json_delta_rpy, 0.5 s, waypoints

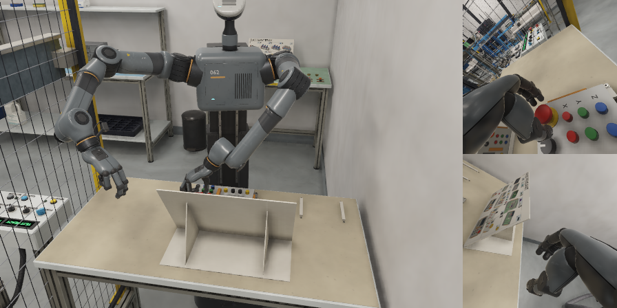R 622 -400 267, 0 0 -100, 66 75 0, 51, tips 16 13 124, 27 81 125, 6 81 125, -13 40 66. L 369 -159 72, -1 0 -100, -5 100 0, 50, tips 17 -14 123, 27 -80 125, 6 -80 124, -13 -41 66. Camera 1590 -120 863, -89 7 -45, 8 100 0

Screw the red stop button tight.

{"right": {"position": {"x": -0.1, "y": 0.0, "z": 0.1}, "thumb": {"thumb_x": 0.1, "thumb_y": 0.5, "thumb_z": 0.0}, "index": {"index_x": -0.2, "index_y": -0.6, "index_z": 0.0}, "middle": {"middle_x": 0.0, "middle_y": 0.1, "middle_z": 0.0}, "ring": {"ring_x": 0.0, "ring_y": -0.1, "ring_z": 0.1}}, "left": {"position": {"x": -0.3, "y": -1.5, "z": 0.6}, "rotation": {"roll": 0.1, "pitch": 0.0, "yaw": 34.2}, "thumb": {"thumb_x": 0.1, "thumb_y": 0.0, "thumb_z": 0.0}, "index": {"index_x": 0.1, "index_y": 0.2, "index_z": 0.0}, "middle": {"middle_x": 0.0, "middle_y": -0.4, "middle_z": -0.1}, "ring": {"ring_x": -0.2, "ring_y": -0.1, "ring_z": -0.5}}}
